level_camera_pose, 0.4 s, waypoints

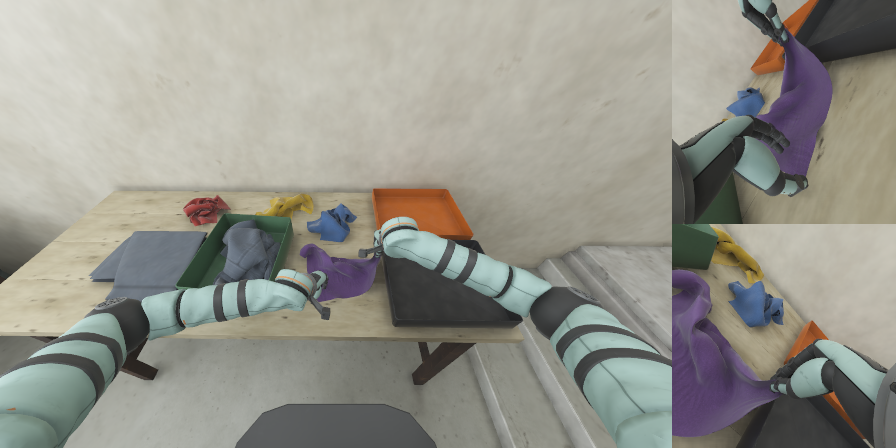R 124 527 413, 0 100 0, 0 0 100, 0, tips 14 36 105, 18 43 106, 3 41 106. L -48 594 320, -1 100 0, -34 0 -94, 43, tips 13 -12 104, 18 -67 105, 4 -67 105. Base. Head 0 40. Camera 1430, 0 70 72, 100 0 0
R531632353500600500500500600000t500500500i500500500m500500500 L488648330499600500466500406043t500500500i500500500m500500500 B500500500 E500500

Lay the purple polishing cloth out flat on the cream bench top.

Rt506541471i496470481m502485490 L488654330500600500466500406043
